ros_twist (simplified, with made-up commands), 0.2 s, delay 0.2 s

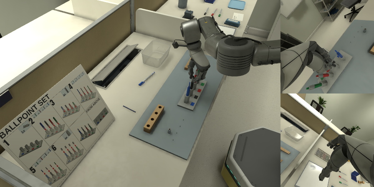R 604 -319 417, 0 0 -100, 100 0 0, 104, tips 9 -10 133, 25 112 135, 7 113 135, -11 113 131. L 570 225 133, 14 -7 -99, 92 -35 16, 4, tips 17 -39 134, 26 -61 136, 7 -58 135, -11 -47 60. Base. Camera 394 1126 865, 33 -65 -69, -89 -46 1

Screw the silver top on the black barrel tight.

right_twist: {linear: {x: 0.000, y: 0.000, z: 0.000}, angular: {x: 0.00, y: 0.00, z: 0.00}}
right_gripper: {position: 0.104}
right_thumb: {thumb_x: 0.000, thumb_y: 0.000, thumb_z: 0.000}
right_index: {index_x: 0.000, index_y: 0.000, index_z: 0.000}
right_middle: {middle_x: 0.000, middle_y: 0.000, middle_z: 0.000}
right_ring: {ring_x: 0.000, ring_y: 0.000, ring_z: 0.000}
left_twist: {linear: {x: 0.000, y: 0.002, z: -0.001}, angular: {x: -0.01, y: -0.01, z: -0.02}}
left_gripper: {position: 0.000}
left_thumb: {thumb_x: 0.000, thumb_y: 0.000, thumb_z: 0.000}
left_index: {index_x: 0.000, index_y: 0.000, index_z: 0.000}
left_middle: {middle_x: 0.000, middle_y: -0.005, middle_z: 0.001}
left_ring: {ring_x: 0.000, ring_y: 0.000, ring_z: 0.000}
cmd_vel: {linear: {x: 0.000, y: 0.000}, angular: {z: 0.00}}
